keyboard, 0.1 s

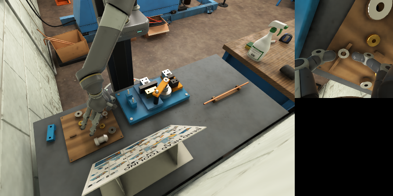R -216 710 410, 0 100 0, -53 0 -85, 36, tips 0 -31 158, 30 124 157, 0 29 160, -30 125 157. Base. Camera 729, 2 81 59, 100 -2 0

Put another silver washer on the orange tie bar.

> f1
